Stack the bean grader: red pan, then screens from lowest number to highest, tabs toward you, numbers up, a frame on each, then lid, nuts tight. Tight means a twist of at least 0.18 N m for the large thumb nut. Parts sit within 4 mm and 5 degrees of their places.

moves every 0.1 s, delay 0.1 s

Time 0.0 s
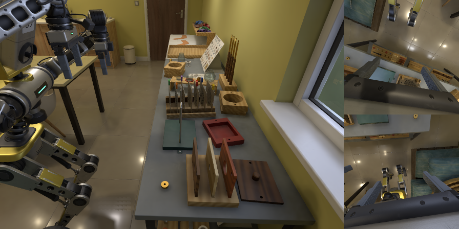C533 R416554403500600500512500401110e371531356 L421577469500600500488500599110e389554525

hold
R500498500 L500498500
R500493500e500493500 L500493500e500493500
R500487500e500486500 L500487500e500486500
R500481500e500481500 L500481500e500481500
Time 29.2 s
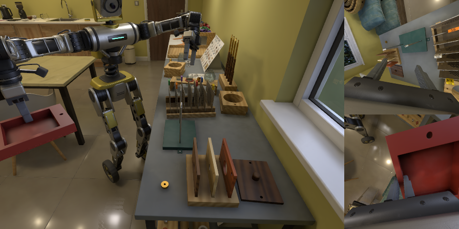C533 R382584376500600500564500423013e348547437 L519572481486582444546555569075e527538584

hold
R514493510499497500500
R528488520499493500500
R539488527500491499500
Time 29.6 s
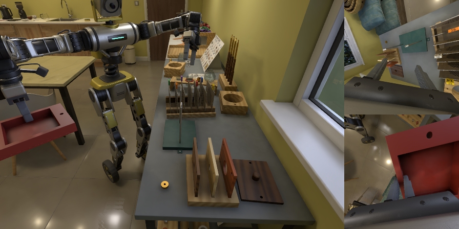C533 R384583378500600500565500424013e348547437 L518572481486582444546555569075e527538583

R542494529500491499500
R543498530500491499500
R544499531500491499500e514497496
R544499531500491499500
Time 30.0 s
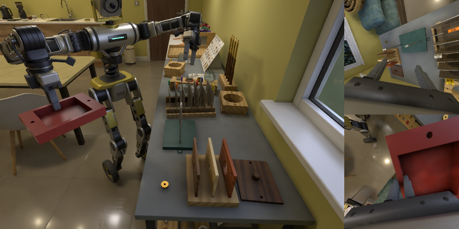C533 R402580390500600500575500434013e351547436 L519572481486582444546555569075e527538583

R544498530500491499500
R544498530500490499500
R545499531500490500500
R545499531500491500500e528497498
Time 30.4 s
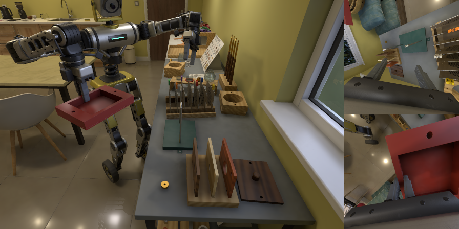C533 R421580403500600500583500445013e360546434 L519572481486582444546555569075e527538583

R544499531500491499500e530495499
R544498531499491499500e531494501
R544499531499491499500
R545499530500491499500
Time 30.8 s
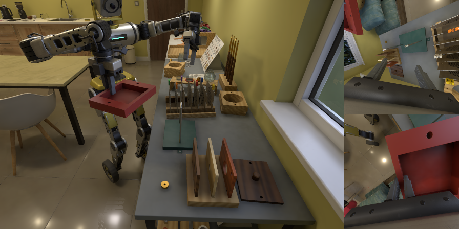C533 R441580416499600500590501457013e374544434 L518572481486582444546555569075e527538583

R545499530500491499500
R544499530500490499500
R544499530500490499500
R544500530500491499500e540494516
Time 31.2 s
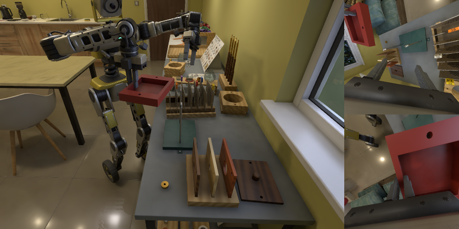C533 R460580429499600500595501470013e391543436 L519572481486582444546555569075e527538583

R544501530499491499500
R543503530499491498500
R541509529500491498500
R534519524500491499500
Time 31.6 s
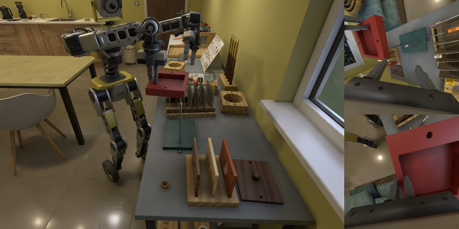C533 R479581442499600500599500484013e409542444 L519572481486582444546555569075e527538583

R525527518500492499500
R513527509
R503521502500499499500
R500511499
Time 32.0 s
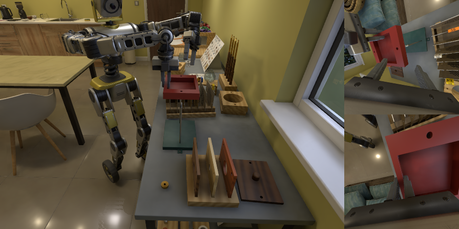C533 R491591450500600500600500495013e419547451 L519572481486582444546555569075e527538583

hold
R500499501
hold
hold
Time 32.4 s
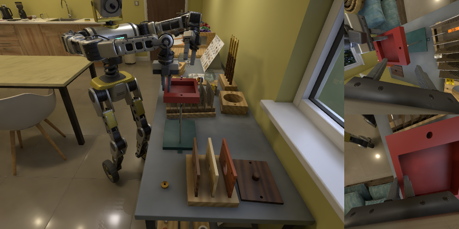C533 R491594450500600500600500495013e419549450 L519572481486582444546555569075e527538583

R500501500
R500502500
R500503500
R501503500
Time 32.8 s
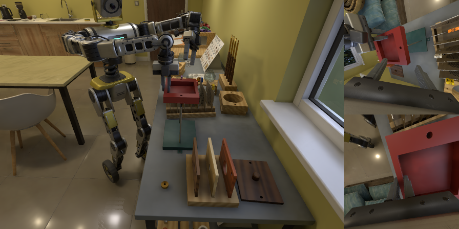C533 R491595450500600500600500495013e419549450 L519572481486582444546555569075e527538583

R501503500e501498500
R500504500
R500504500
R500504500
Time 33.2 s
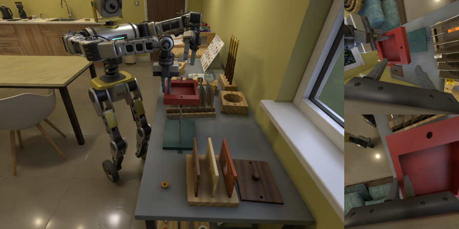C533 R491597450500600500600500495013e419549450 L519572481486582444546555569075e527538583

R500502500
hold
hold
R500514500
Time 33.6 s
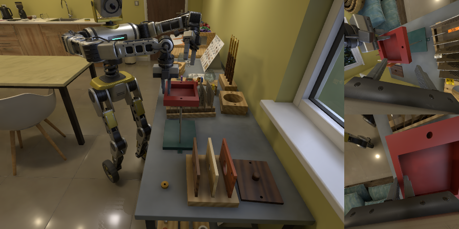C533 R491598450500600500600500495013e419550450 L519572481486582444546555569075e527538583

R500531500
R500543500
R500546500
R500548500e500523502
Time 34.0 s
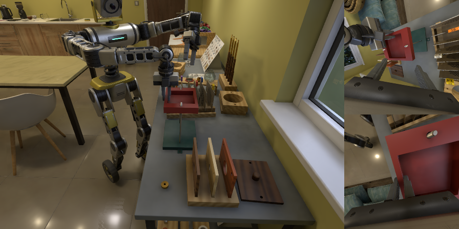C533 R491610450500600500600500495013e418556450 L519572481486582444546555569075e527538583

R500548500501500499500e502523504
R500547501e501523505
R500547501e503523507
R500544500
